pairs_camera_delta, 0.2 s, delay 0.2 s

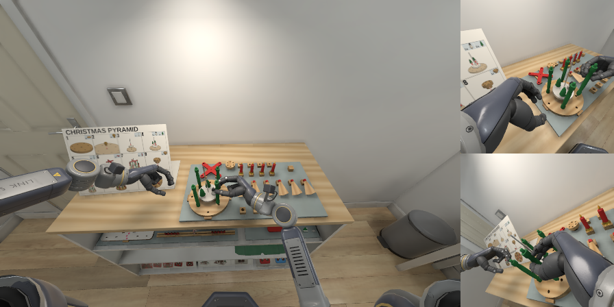R -42 127 559, -98 14 13, 1 -65 76, 11, tips 16 34 124, 24 60 125, 7 60 125, -10 43 56, -22 42 50. L -237 125 568, 55 71 43, -27 65 -71, 31, tips 15 -24 124, 24 -70 125, 6 -70 125, -10 -40 66, -21 -39 60. Base. Camera 614, 0 -74 -67

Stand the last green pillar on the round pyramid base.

R: position x=+1 y=+3 z=+5 grip=-11 thumb thumb_x=+2 thumb_y=+12 thumb_z=-4 index index_x=-1 index_y=-6 index_z=-1 middle middle_x=-1 middle_y=-6 middle_z=-2 ring ring_x=+0 ring_y=+0 ring_z=+0 little little_x=+0 little_y=+0 little_z=+0 | L: position x=+0 y=+0 z=+0 grip=-1 thumb thumb_x=+0 thumb_y=+0 thumb_z=+0 index index_x=+0 index_y=+0 index_z=+0 middle middle_x=+0 middle_y=+0 middle_z=+0 ring ring_x=+0 ring_y=+0 ring_z=+0 little little_x=+0 little_y=+0 little_z=+0 | base forward=+0 left=+0 turn_left=+0.0
